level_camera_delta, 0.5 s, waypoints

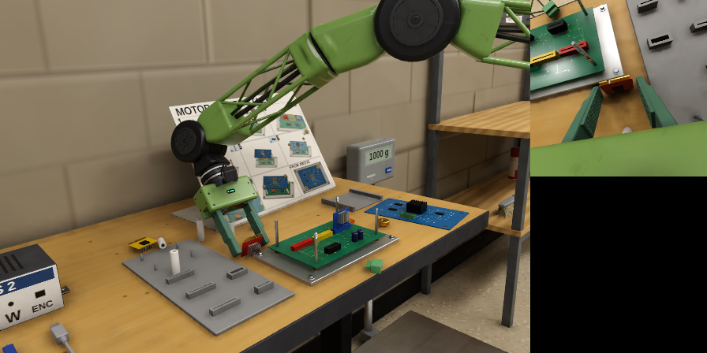R -43 344 765, 41 76 -49, -77 0 -64, 56. Base. Camera 1157, -1 26 97, 100 5 0

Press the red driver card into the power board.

R501500500500500500479 B500500500
